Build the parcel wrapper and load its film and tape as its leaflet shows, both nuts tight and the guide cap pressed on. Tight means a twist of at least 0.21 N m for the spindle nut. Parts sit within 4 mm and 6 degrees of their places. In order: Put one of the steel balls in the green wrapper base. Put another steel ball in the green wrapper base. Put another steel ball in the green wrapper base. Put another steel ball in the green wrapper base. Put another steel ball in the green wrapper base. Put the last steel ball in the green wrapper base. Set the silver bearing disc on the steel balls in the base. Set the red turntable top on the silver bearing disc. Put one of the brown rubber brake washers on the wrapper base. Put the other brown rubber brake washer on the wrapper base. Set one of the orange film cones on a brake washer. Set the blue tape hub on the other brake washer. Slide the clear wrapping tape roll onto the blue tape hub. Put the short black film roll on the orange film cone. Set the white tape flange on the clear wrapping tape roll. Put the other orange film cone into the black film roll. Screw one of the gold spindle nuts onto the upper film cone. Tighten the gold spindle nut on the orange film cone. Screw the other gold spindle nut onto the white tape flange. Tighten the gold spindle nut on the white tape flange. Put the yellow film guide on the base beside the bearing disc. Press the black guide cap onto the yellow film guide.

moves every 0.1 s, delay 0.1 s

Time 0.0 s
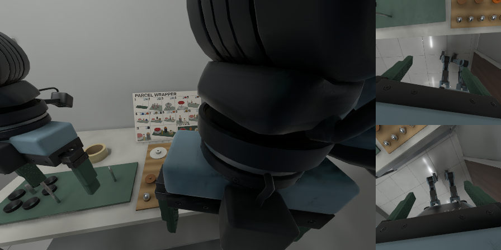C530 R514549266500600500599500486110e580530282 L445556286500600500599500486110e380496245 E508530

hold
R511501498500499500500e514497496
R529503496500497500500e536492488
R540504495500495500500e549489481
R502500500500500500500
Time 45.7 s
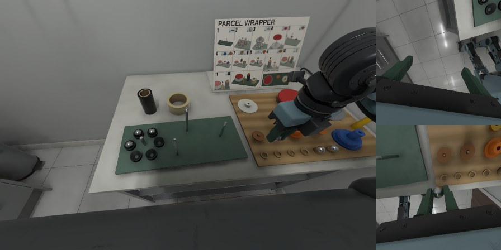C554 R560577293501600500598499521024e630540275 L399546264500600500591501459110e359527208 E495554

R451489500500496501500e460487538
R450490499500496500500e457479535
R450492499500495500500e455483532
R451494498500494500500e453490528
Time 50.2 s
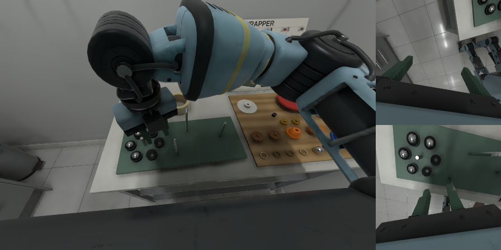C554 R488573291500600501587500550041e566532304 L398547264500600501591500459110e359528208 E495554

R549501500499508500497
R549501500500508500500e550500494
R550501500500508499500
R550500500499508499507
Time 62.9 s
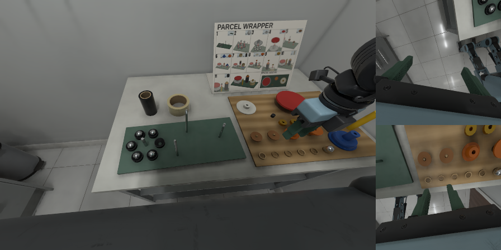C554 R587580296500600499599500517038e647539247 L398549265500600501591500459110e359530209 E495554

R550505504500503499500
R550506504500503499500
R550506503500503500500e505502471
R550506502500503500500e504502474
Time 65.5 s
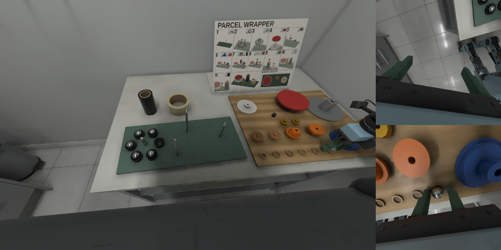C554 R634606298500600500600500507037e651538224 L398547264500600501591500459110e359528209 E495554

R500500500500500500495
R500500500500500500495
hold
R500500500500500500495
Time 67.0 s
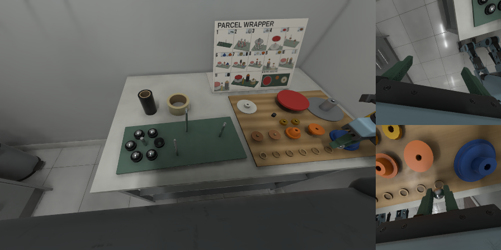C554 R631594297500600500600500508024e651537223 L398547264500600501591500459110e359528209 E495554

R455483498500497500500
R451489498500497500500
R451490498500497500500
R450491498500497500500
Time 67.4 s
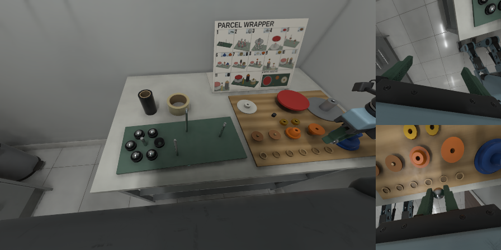C554 R611587296501600499599499512024e650538232 L398547264500600501591500459110e359528209 E495554

R450491498500497501500e494501533
R449491498499497501500e491498537 Le500501500
R449491498500497500500
R450490498500497500500
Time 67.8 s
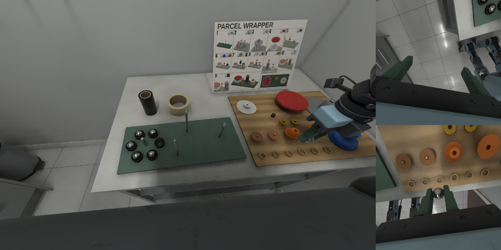C554 R589584296500600499599500517024e646539248 L398548265500600500591500459110e359529209 E495554

R450489497500497501500
R450489497500497501500
R450489498500497500500e472494547
R451490499499497500500e467492546
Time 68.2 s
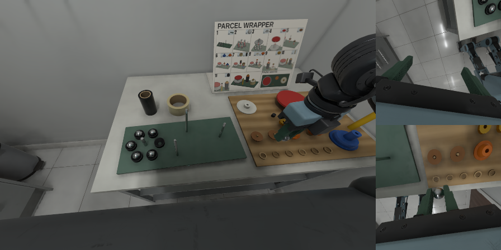C554 R568579294500600500598500521024e636538268 L398548264500600500591501459110e359529209 E495554

R452490499499497501500e464493542
R451489499500497501500e463492539
R451490498500497500500e459491537
R451492499500496500500e455492534
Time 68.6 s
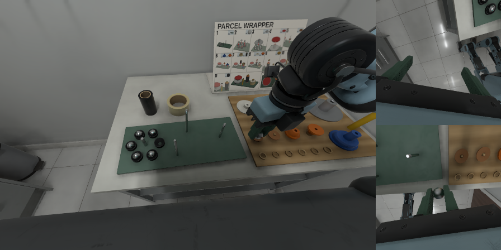C554 R546575294500600499597500525024e619534286 L398548265500600500591501459110e359529209 E495554

R450495500500495501500e454494530
R451498502500493501500e453497526
R451499503500492501500e452497522
R450500505500491500500e451496519
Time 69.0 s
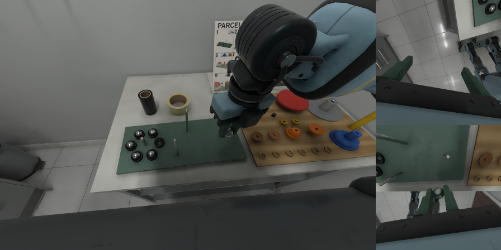C555 R525572294500600499594500534024e598532298 L398548264500600500591500459110e359529209 E495554

R450501506501491500500e451497515
R451500506501492501500e452499511
R451500506501492501500e453497507
R451503505500491500500
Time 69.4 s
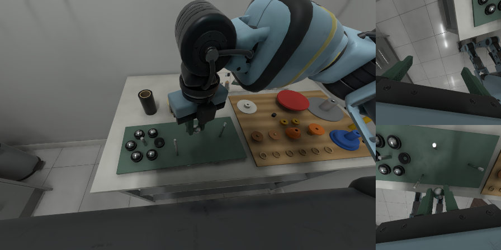C554 R503572296501600499589500545024e576530303 L398548264500600500591500459110e359528209 E495554

R451502506500491501500
R454511510500492501500
R459520515501494501500
R471533515501496500500
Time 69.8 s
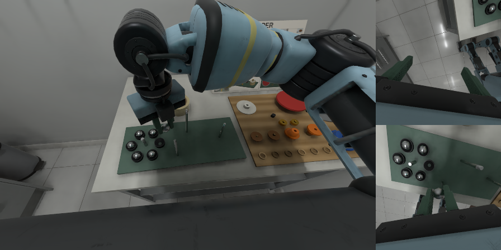C554 R483577300501600499583500556024e557533303 L398549265500600500591500459110e359529209 E495554

R484542511500497500500
R494548506
R499548502
R500537500
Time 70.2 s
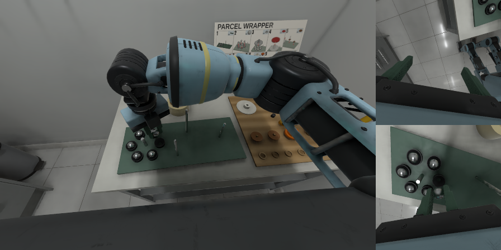C554 R476595304501600499581500559024e553544303 L398549265500600501591500459110e359530209 E495554

R501524500
R501511500
hold
R500500500
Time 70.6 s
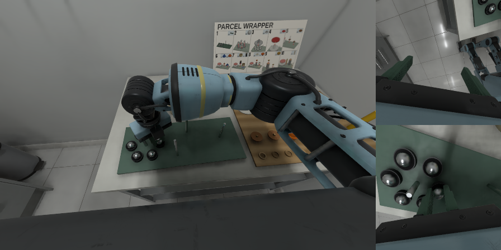C554 R476604304501600499581500559024e553547303 L398549265500600501591500459110e359530209 E495554

hold
R500500500500500500515
R500500500500500500508
hold
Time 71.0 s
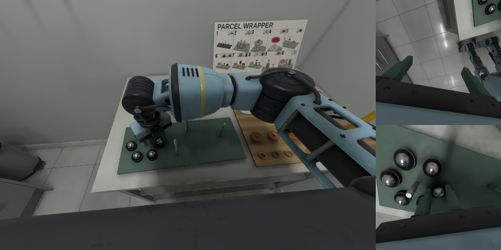C554 R476604304501600499581500559037e553547303 L398549265500600501591500459110e359530209 E495554

hold
hold
hold
R499487500
R499472500
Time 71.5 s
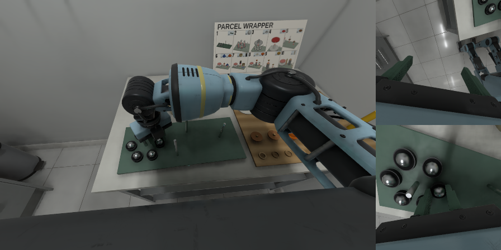C554 R476602304500600499581500559032e553546303 L398549265500600500591500459110e359530209 E495554

R500459499
R502453498500500500503
R507451496500501500500
R513454492500502500518
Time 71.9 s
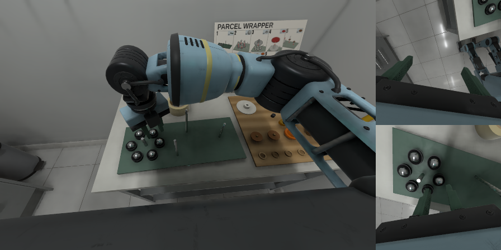C554 R477583303500600500581500558035e554536303 L398549265500600501591500459110e359530209 E495554

R524463487500504500500
R536474483500507500511
R544485485500509500500e542490501
R548493491499511500500
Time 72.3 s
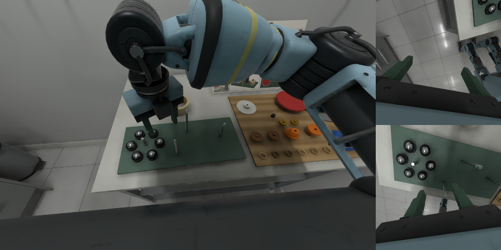C554 R491570297500600500586500551060e567529303 L398549265500600501591500459110e359530209 E495554

R550499498499511499500
R551503504499511499500
R551505507500512500500
R552504508500512500500
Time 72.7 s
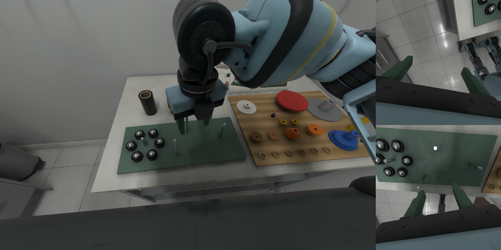C554 R513571298499600500594500535060e589531301 L398548265500600501591500459110e359530209 E495554

R551503508499511499500e550503483
R550503507499511499500
R550504508500511499500
R550505509500511500500
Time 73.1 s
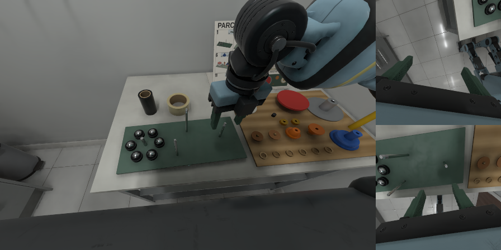C554 R535571301500600500598500519060e610532292 L398547264500600501591500459110e359529209 E495554

R549508509500510500500
R548509510500509499500e538505470
R548509511500509499500e534505469
R548508512500510500500e531506468
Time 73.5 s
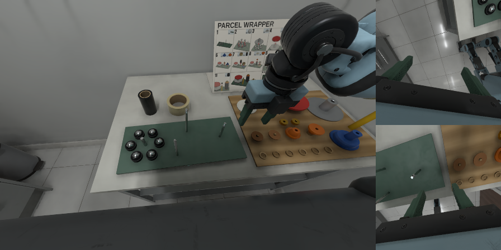C554 R556575305500600500600500504060e627535279 L398547264500600501591500459110e359529209 E495554

R549509512500510500500e528505467
R550509512500509499500
R550509512500509499500
R548509512500510500500
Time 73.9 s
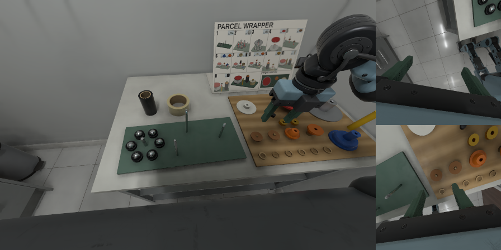C554 R578579311500600499600500490060e638539265 L398548265500600501591500459110e359529209 E495554

R548508513500510500500
R549508513500509499500
R549507513500509499500
R546507512500509500500
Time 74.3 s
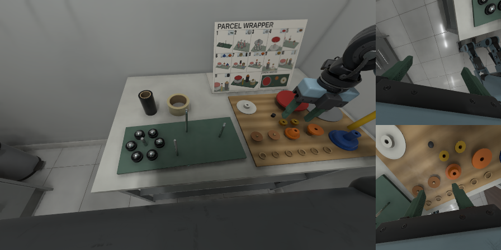C554 R599583316500600499597500476060e644540255 L398548265500600501591500459110e359529209 E495554

R536506510501507500500
R524505507501505499500
R511503503
R504501501500501500500
